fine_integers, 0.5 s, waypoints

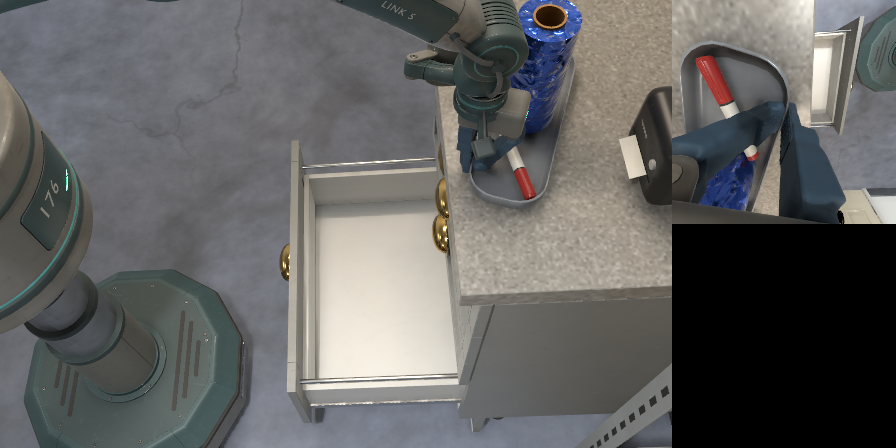R 756 53 885, 1 0 -100, -94 35 -1, 2. Camera 618 -502 1721, -6 48 -87, 100 -2 -8
75634,5305,88526,-17868,25728,-164,233

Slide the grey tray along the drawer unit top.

72751,8432,88672,-13790,28108,-371,10
